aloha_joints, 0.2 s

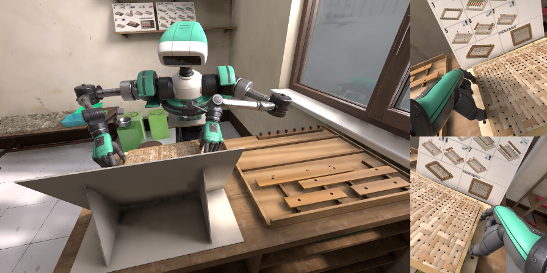R joints 71 90 -53 123 87 -48 36, 519 -269 45, -3 34 -94, 100 9 0, 47, tips 15 5 125, 14 90 125, 6 44 71, -9 40 63, -21 40 57. L joints 89 49 -71 134 47 -82 93, 493 41 47, 4 -34 -94, -99 -10 0, 49, tips 14 -3 124, 14 -91 125, 6 -43 72, -10 -41 65, -21 -39 58. Torso joints 107. Base. Camera 1102 19 476, -87 5 -49, 9 100 -4
[1.552, 0.861, -1.234, 2.332, 0.818, -1.427, 1.623, 0.51, 0.014, -0.003, 0.124, 0.014, -0.091, 0.125, 0.006, -0.043, 0.072, -0.010, -0.041, 0.065, -0.021, -0.039, 0.058, 1.248, 1.570, -0.926, 2.150, 1.511, -0.844, 0.627, 0.49, 0.015, 0.005, 0.125, 0.014, 0.090, 0.125, 0.006, 0.044, 0.071, -0.009, 0.040, 0.063, -0.021, 0.040, 0.057, 0.107, 0.000, 0.000, 0.000]

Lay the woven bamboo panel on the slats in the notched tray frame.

[1.552, 0.860, -1.235, 2.331, 0.819, -1.427, 1.621, 0.51, 0.015, -0.004, 0.124, 0.015, -0.091, 0.125, 0.006, -0.043, 0.072, -0.010, -0.041, 0.065, -0.021, -0.039, 0.058, 1.248, 1.568, -0.926, 2.152, 1.511, -0.845, 0.627, 0.51, 0.016, 0.003, 0.124, 0.015, 0.090, 0.125, 0.006, 0.044, 0.072, -0.010, 0.040, 0.064, -0.021, 0.040, 0.058, 0.107, 0.000, 0.000, 0.000]
